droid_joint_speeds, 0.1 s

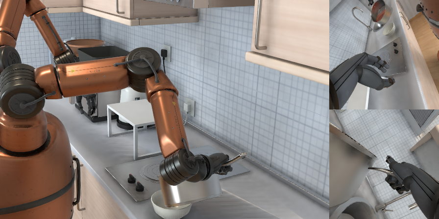R joints 10 73 -73 98 -45 -101 32, 485 -465 227, 57 4 -82, 75 38 54, 0, tips 45 84 65, 18 33 55, 4 34 51, -10 35 46. L joints 50 26 22 136 -136 -15 44, 335 219 227, 0 0 -100, -51 86 0, 24, tips 13 -21 104, 20 -58 105, 5 -57 105, -8 -34 55. Torso joints 342. Camera -174 -1294 776, 47 82 -32, 87 -49 1

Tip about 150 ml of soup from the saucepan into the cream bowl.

[0.01, -0.01, 0.03, -0.01, -0.02, 0.01, -0.02, 1.00, 0.000, 0.000, 0.000, 0.000, 0.000, 0.000, 0.000, 0.000, 0.000, 0.000, 0.000, 0.000, 0.01, 0.01, 0.01, 0.00, 0.01, 0.01, -0.02, 0.70, 0.000, 0.000, 0.000, 0.000, 0.000, 0.000, 0.000, 0.000, 0.000, 0.000, 0.000, 0.000, 0.004]
